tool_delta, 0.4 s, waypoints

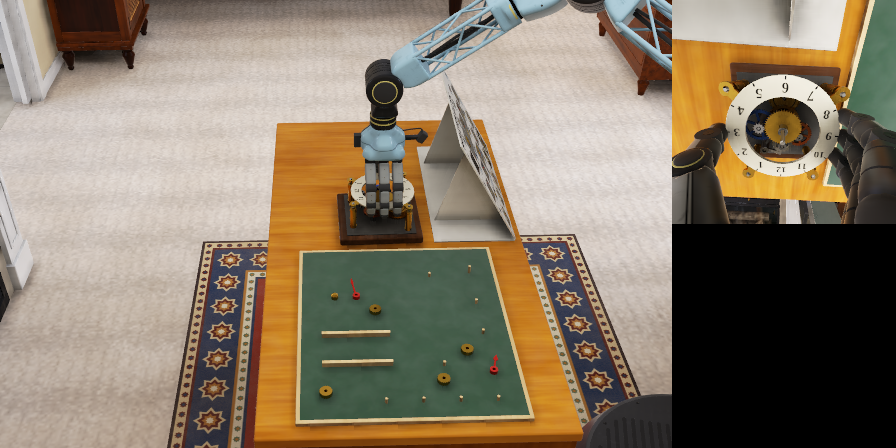R 97 1105 1580, 1 100 1, 4 1 -100, 146, tips 0 -87 176, 30 77 178, 0 82 179, -30 75 178. Camera 1205, -1 61 79, 100 1 0

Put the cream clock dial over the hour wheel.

R500500505500500500486t500507503i500496501m500497501r500494501
